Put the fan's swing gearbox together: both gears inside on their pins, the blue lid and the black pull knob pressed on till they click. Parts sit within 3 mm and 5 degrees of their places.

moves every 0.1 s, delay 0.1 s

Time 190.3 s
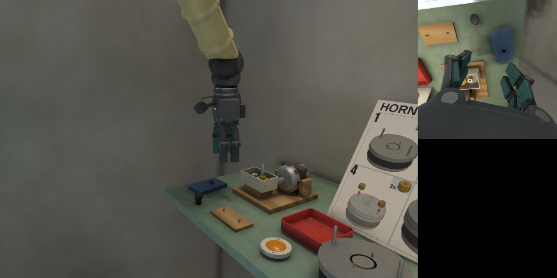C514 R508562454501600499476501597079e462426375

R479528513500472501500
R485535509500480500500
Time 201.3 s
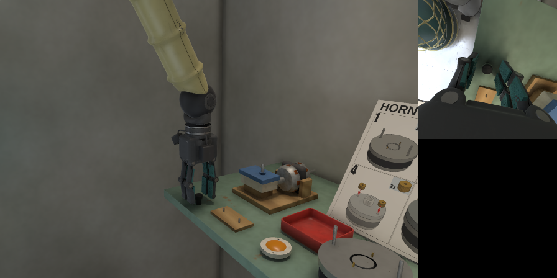C514 R492582436500600500585500553046e445425386

hold
R500500500
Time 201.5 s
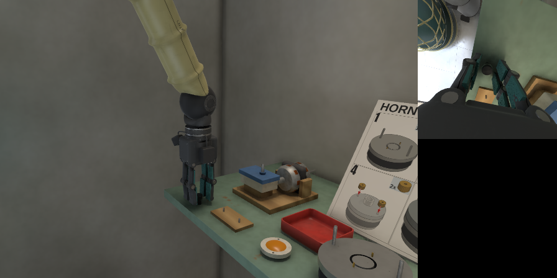C514 R492583436500600500585500553022e446426386

hold
hold
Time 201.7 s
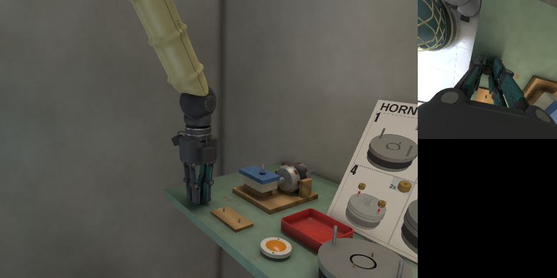C514 R492583436500600500585500553018e446426386

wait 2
R500495500
R500489500
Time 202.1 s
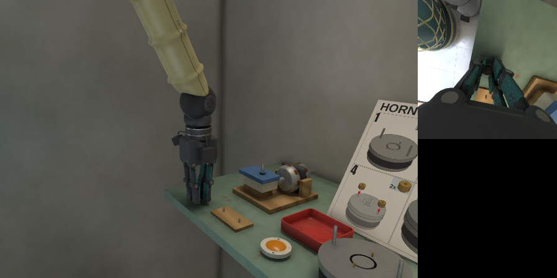C514 R492583436500600500585500553018e446426386

R500476500
R501463501
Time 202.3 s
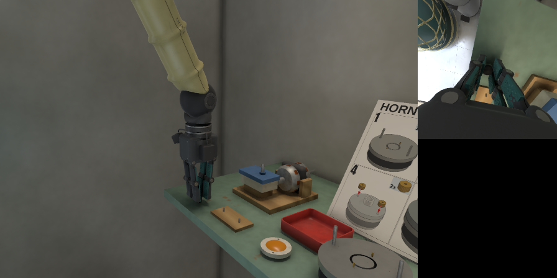C514 R492581436500600500585500553018e445425385

R504450502
R511446502
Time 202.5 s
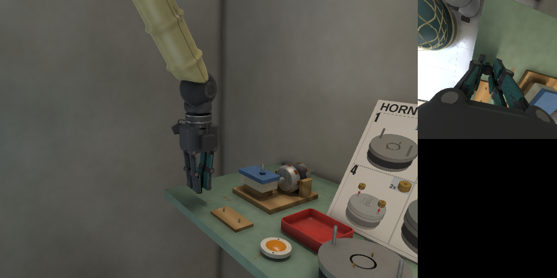C514 R493573436500600501585500553018e441421382

R531458504e503492484
R550476506e525504494
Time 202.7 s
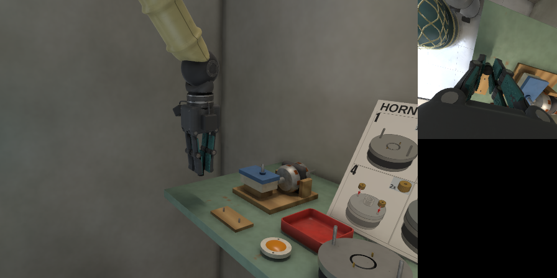C514 R495561436500600501585499553018e436416376

R562491508e537513502
R563497508e539518506
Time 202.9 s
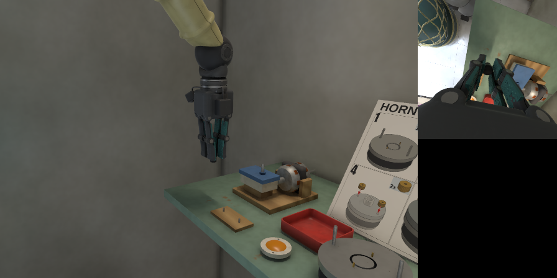C514 R505555438500600500585500553018e441417375

R555500507e535519506
R544503507e528517507
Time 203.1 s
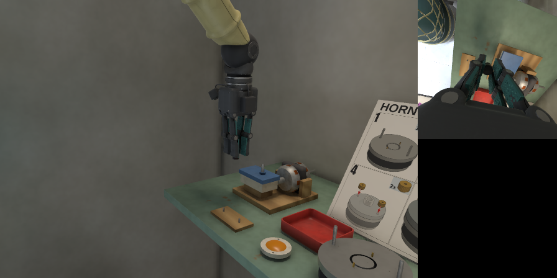C514 R519554439499600500585501553018e450421376

R530507505e520513506
R516509503e512509505
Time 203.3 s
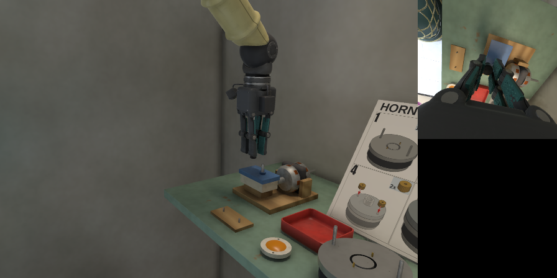C514 R529554441499600500585501553018e457425377

R506507501e505505503
Re501502501
